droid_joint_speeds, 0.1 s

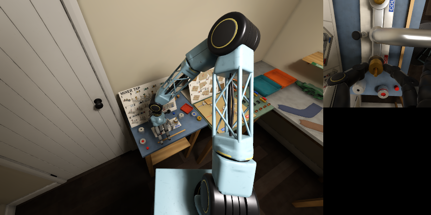R joints 6 45 40 126 -60 31 -127, 513 241 69, 0 0 -100, -88 -47 0, 32, tips 0 -31 177, 30 119 162, 0 23 179, -30 125 157. Torso joints 580. Base. Camera 17 205 906, 64 1 -77, 1 -100 0

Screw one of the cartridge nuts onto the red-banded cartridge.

[-0.45, -0.21, -0.50, 0.07, 0.10, -0.34, 1.52, 0.89, 0.000, 0.024, -0.010, 0.000, 0.000, 0.000, 0.000, 0.000, 0.000, 0.000, 0.000, 0.000, 0.000, 0.000, 0.000, 0.00]
